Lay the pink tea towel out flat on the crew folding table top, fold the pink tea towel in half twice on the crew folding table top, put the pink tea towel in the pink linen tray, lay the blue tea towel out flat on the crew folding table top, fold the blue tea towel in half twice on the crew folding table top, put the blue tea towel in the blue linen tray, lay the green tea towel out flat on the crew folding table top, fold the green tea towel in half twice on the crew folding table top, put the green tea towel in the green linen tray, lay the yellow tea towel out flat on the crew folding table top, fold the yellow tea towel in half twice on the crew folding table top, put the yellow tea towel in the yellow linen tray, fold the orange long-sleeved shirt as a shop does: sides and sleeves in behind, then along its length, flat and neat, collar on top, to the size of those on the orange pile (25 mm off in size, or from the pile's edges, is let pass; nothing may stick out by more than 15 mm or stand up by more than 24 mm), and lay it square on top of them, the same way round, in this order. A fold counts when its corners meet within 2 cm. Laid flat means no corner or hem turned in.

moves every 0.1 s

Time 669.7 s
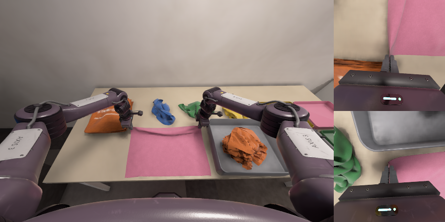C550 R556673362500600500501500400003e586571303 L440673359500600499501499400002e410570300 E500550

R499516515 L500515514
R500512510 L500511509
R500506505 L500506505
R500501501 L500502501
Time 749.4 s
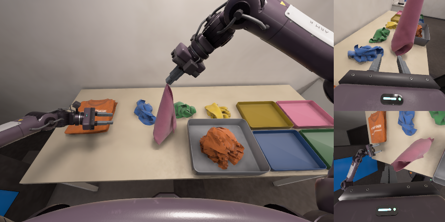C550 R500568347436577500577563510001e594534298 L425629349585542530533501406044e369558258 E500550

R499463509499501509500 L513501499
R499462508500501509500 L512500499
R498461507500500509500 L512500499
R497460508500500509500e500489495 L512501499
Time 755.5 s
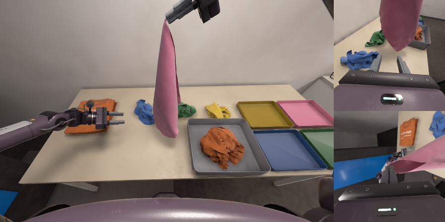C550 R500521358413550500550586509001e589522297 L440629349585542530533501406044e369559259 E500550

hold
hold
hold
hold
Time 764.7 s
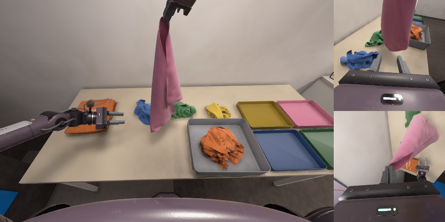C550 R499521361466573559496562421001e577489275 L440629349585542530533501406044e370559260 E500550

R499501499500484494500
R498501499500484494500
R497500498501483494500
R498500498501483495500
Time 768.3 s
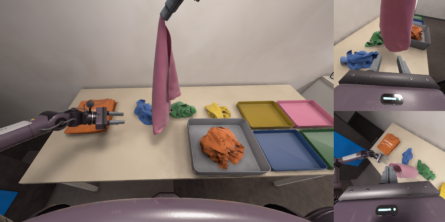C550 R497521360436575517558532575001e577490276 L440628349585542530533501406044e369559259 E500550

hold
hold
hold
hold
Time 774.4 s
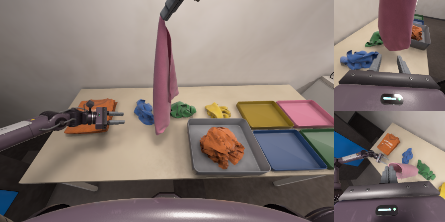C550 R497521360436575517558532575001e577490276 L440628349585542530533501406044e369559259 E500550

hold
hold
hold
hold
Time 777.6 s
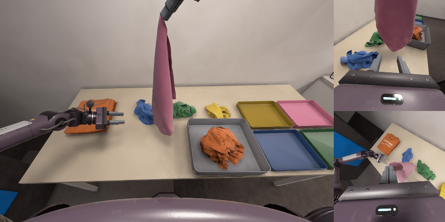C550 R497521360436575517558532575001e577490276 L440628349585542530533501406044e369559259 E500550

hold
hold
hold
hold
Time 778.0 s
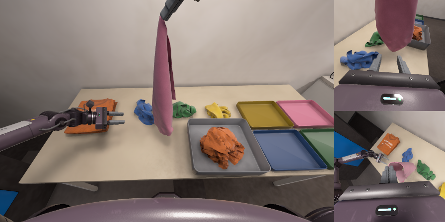C550 R497521360436575517558532575001e577490276 L440628349585542530533501406044e369559259 E500550

hold
hold
hold
hold
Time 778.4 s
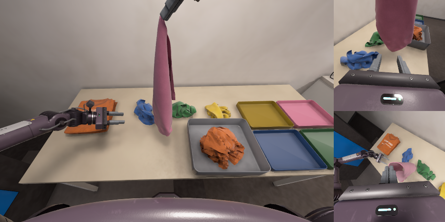C550 R497521360436575517558532575001e577490276 L440628349585542530533501406044e369559259 E500550

hold
hold
hold
hold
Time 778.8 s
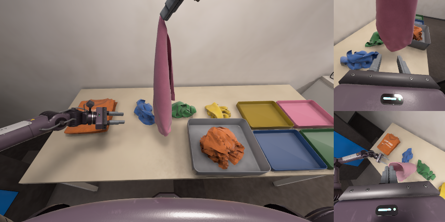C550 R497521360436575517558532575001e577490276 L440628349585542530533501406044e369559259 E500550

hold
hold
hold
hold
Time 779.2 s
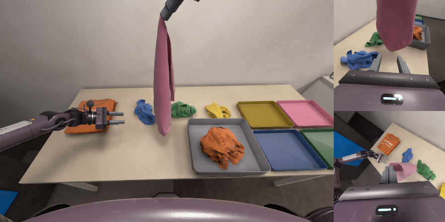C550 R497521360436575517558532575001e577490276 L440628349585542530533501406044e369559259 E500550

hold
hold
hold
hold
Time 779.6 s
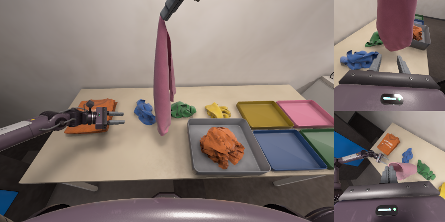C550 R497521360436575517558532575001e577490276 L440628349585542530533501406044e369559259 E500550

hold
hold
hold
hold
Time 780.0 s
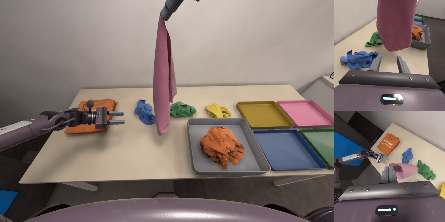C550 R497521360436575517558532575001e577490276 L440628349585542530533501406044e369559259 E500550

hold
hold
hold
hold
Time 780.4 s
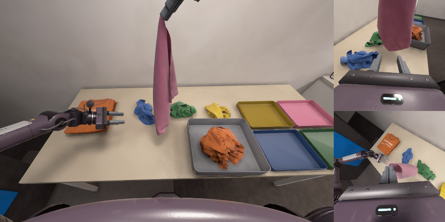C550 R497521360436575517558532575001e577490276 L440628349585542530533501406044e369559259 E500550

hold
hold
hold
hold
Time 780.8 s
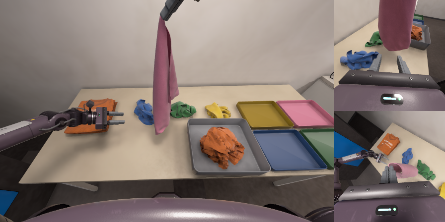C550 R497521360436575517558532575001e577490276 L440628349585542530533501406044e369559259 E500550

hold
hold
hold
hold
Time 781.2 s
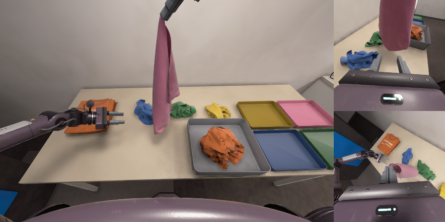C550 R497521360436575517558532575001e577490276 L440628349585542530533501406044e369559259 E500550

hold
hold
hold
hold
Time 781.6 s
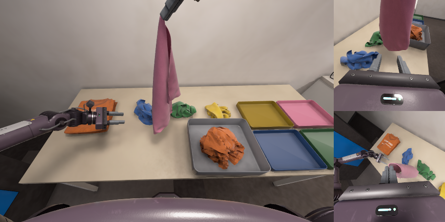C550 R497521360436575517558532575001e577490276 L440628349585542530533501406044e369559259 E500550

R498499498 L501502499501499499500
R498497498 L504504499501498499500
R498494499501500501500 L509507500502496497500
R499491499501500502500 L515509501502494496504
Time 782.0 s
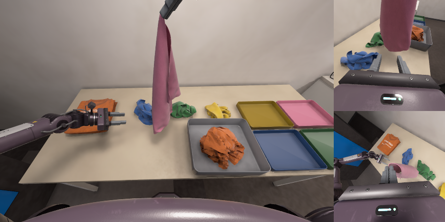C550 R497519360436575518558532575001e577490276 L443630350585540534536502407044e370560259 E500550

R499489499500500503500 L520510500503492495500
R499488499500500504500 L521511500503491495500
R499488498500500503500 L521511500503491494500e505510508
R499487498500500503500 L520510501504491494500e506511510
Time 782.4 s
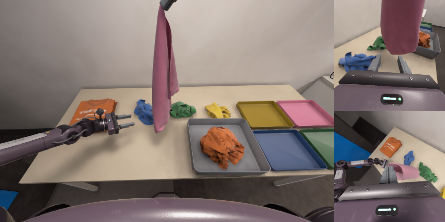C550 R497514360432572518556534575001e579490276 L452634350583532546548503412048e371564260 E500550

R498488498500499503500 L519511500504491495500
R498489499500499503500 L519512500503491495500
R498488499500500503500 L520511500503491494500
R498488499500500503500 L520511500504491494500
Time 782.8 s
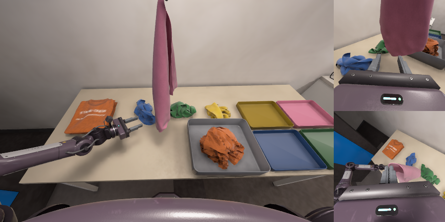C550 R497509360429568517554537575001e579491276 L461639351578523558559502419048e374572263 E500550

R498488498500500503500 L520511499504491495500
R498488498501500504500 L519511499503492495505
R498488498501500503500 L518511500503492495500
R498489498500500503500 L517510500503492495500
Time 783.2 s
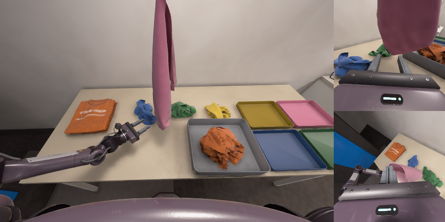C550 R497504360426565517552539576001e580492277 L470643351572514568569501427048e379582266 E500550

R498492499 L511507500502495496500
R498496500500500501500 L505504499501497498497
L501503499
L500502499
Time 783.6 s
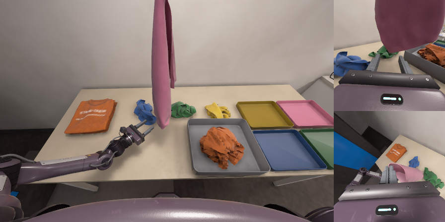C550 R497501360424563517551541575001e579492277 L474645351568510573573500432053e382587267 E500550

hold
R499500498
hold
hold
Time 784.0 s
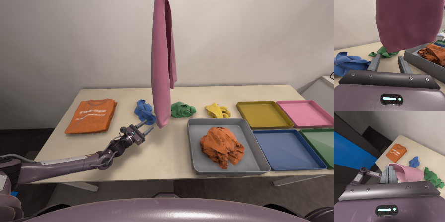C550 R497501360424563517551541575001e580492277 L474645351568510573573500432050e382587267 E500550

hold
hold
hold
hold
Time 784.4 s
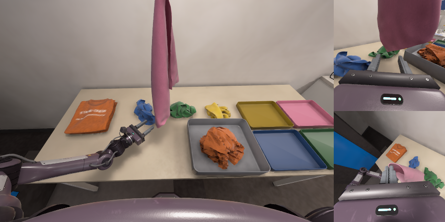C550 R497501360424563517551541575001e580492277 L474645351568510572573500431050e382587267 E500550

hold
hold
hold
hold
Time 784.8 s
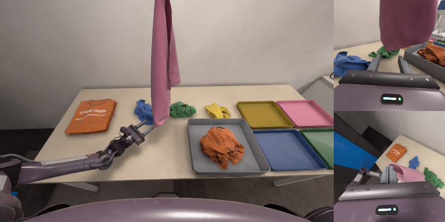C550 R497501360424563517551541575001e580492277 L474645351568510572573500431050e382587267 E500550

hold
hold
hold
hold
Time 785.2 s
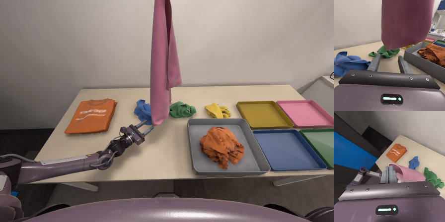C550 R497501360424563517551541575001e580492277 L474645351568510572573500431050e382587267 E500550

hold
hold
hold
hold
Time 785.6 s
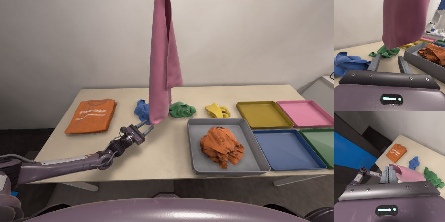C550 R497501360424563517551541575001e580492277 L474645351568510572573500431050e382587267 E500550

hold
hold
hold
hold
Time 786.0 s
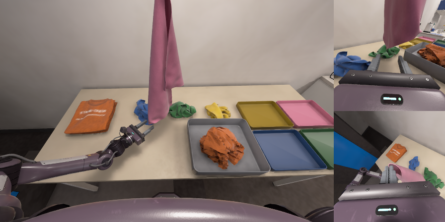C550 R497501360424563517551541575001e580492277 L474645351568510572573500431050e382587267 E500550

hold
hold
hold
hold
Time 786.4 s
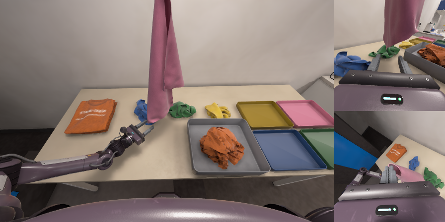C550 R497501360424563517551541575001e580492277 L474645351568510572573500431050e382587267 E500550

hold
hold
hold
hold
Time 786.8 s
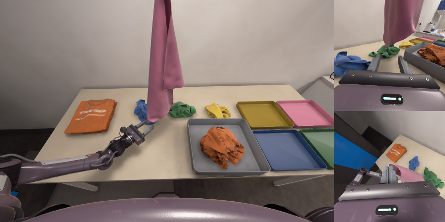C550 R497501360424563517551541575001e580492277 L474645351568510572573500431050e382587267 E500550

hold
L500500501
L503500504
L508500511e509503514
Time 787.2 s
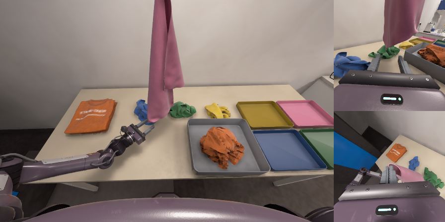C550 R497501360424563517551541575001e580492277 L475645353568510572573500431050e383587268 E500550

L512500517
L514499521
L515498522
L516499522
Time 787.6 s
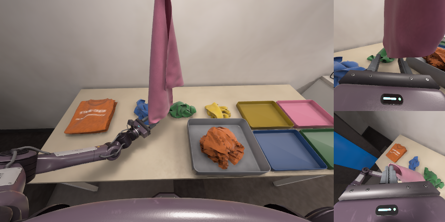C550 R497501360424563517551541575001e579492277 L482644362568510572573500431050e388589274 E500550

L515500521
L514500520
L513500518
L509500513
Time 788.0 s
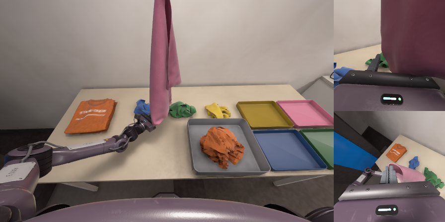C550 R497501360424563517551541575001e579492277 L488644371568510572573500431050e394592279 E500550

L504500507
hold
hold
L499501499
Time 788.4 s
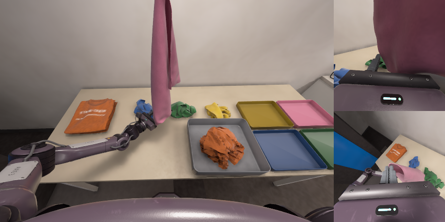C550 R497501360424563517551541575001e579492277 L489644372568510572573500431050e396592280 E500550

hold
hold
hold
hold
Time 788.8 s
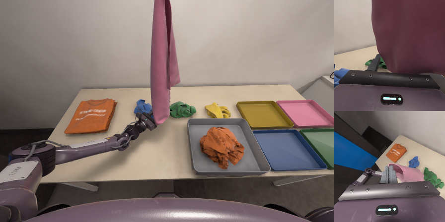C550 R497501360424563517551541575001e579492277 L489644372568510572573500431050e396592280 E500550

hold
hold
hold
hold
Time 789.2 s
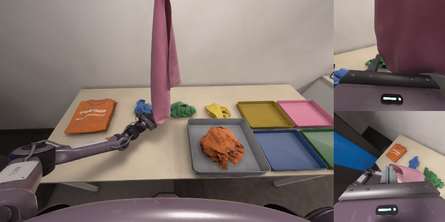C550 R497501360424563517551541575001e579492277 L489644372568510572573500431050e396592280 E500550

hold
hold
hold
hold
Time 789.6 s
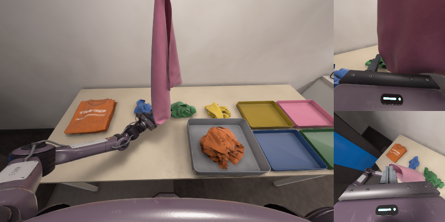C550 R497501360424563517551541575001e579492277 L489644372568510572573500431050e396592280 E500550

hold
hold
hold
hold
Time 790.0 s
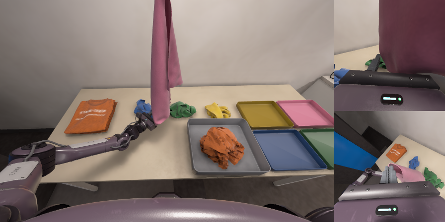C550 R497501360424563517551541575001e579492277 L489644372568510572573500431050e396592280 E500550

hold
hold
hold
hold
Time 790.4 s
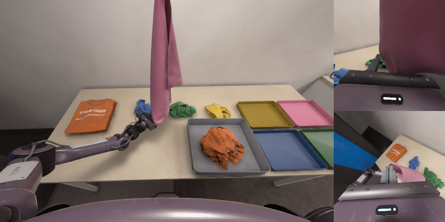C550 R497501360424563517551541575001e579492277 L489644372568510572573500431050e396592280 E500550

hold
hold
hold
hold
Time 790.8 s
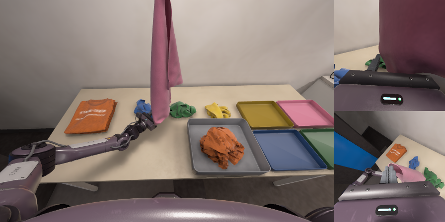C550 R497501360424563517551541575001e579492277 L489644372568510572573500431050e396592280 E500550

hold
hold
hold
hold
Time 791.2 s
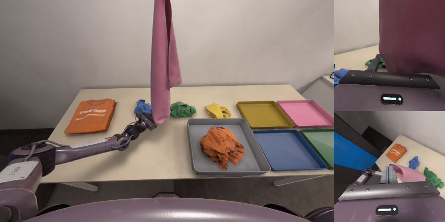C550 R497501360424563517551541575001e579492277 L489644372568510572573500431050e396592280 E500550

hold
hold
hold
hold
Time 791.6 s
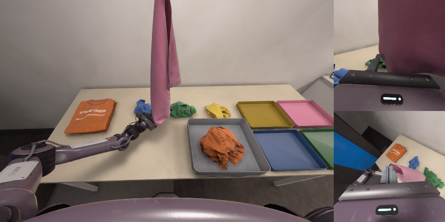C550 R497501360424563517551541575001e579492277 L489644372568510572573500431050e396592280 E500550

hold
hold
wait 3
L499500499500500500490
L499500499500500500490
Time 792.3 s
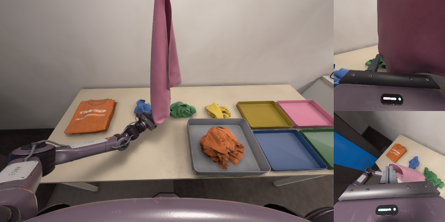C550 R497501360424563517551541575001e579492277 L489644372568510572573500431050e396592280 E500550

L499501499500500500490
hold
hold
L499500499501500500493
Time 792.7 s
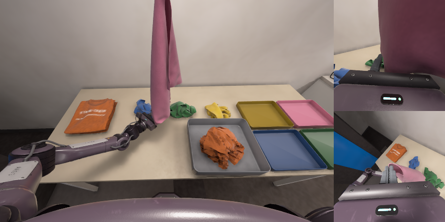C550 R497501360424563517551541575001e579492277 L489644372568511572573500431040e396592280 E500550

hold
L499501499500500499492
hold
L499501499500500500500
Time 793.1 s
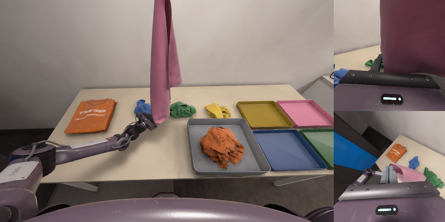C550 R497501360424563517551541575001e579492277 L489644372568510572573500431032e396593280 E500550

hold
hold
L498500499500500500490
L498500500500500500490
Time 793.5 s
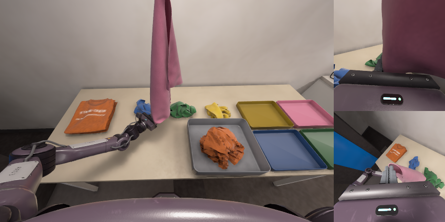C550 R497501360424563517551541575001e579492277 L489644372568510572573500431025e396592280 E500550

L499500500500500500494
hold
hold
hold
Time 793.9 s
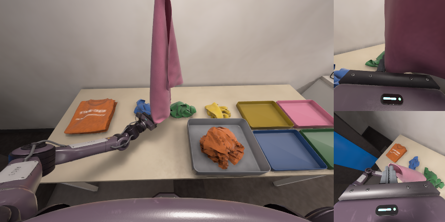C550 R497501360424563517551541575001e579492277 L489644372568510572573500431016e396592280 E500550

L499501499500500500492
L499501499500500500492
L499501499500500500495
hold
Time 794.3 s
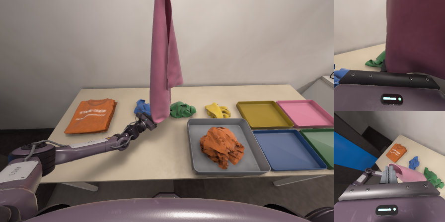C550 R497501360424563517551541575001e579492277 L489644372568510572573500431002e396592280 E500550

hold
hold
hold
hold
hold
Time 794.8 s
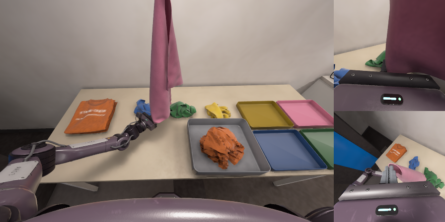C550 R497501360424563517551541575001e579492277 L489644372568511572573500431002e396592280 E500550

hold
hold
hold
hold
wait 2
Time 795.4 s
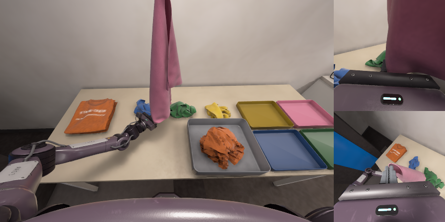C550 R497501360424563517551541575001e579492277 L489644372568511572573500431002e396592280 E500550

hold
hold
hold
hold
R499501499 L498500499
